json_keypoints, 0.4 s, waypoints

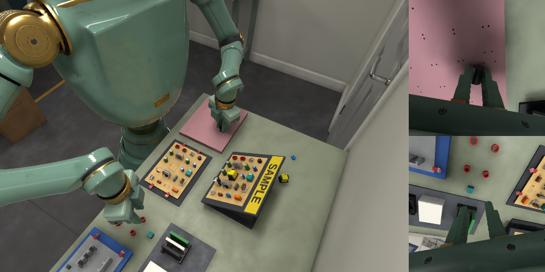R 346 -273 922, 13 12 -98, -67 74 0, 26. L 275 150 831, -1 -1 -100, 99 -17 -1, 17. Base. Camera 648 -369 1585, -41 47 -79, 74 67 1
{"right": {"points": [330.5, -287.4, 1040.3, 361.6, -289.9, 922.2, 330.8, -255.5, 922.4]}, "left": {"points": [276.1, 150.6, 951.3, 292.9, 146.5, 831.2, 256.9, 152.7, 831.5]}, "base": [0.0, 0.0, 0.000]}

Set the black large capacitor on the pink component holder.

{"left": {"points": [275.7, 150.4, 951.0, 299.9, 144.9, 830.8, 249.0, 153.7, 831.3]}, "base": [0.1, -0.1, 0.000]}
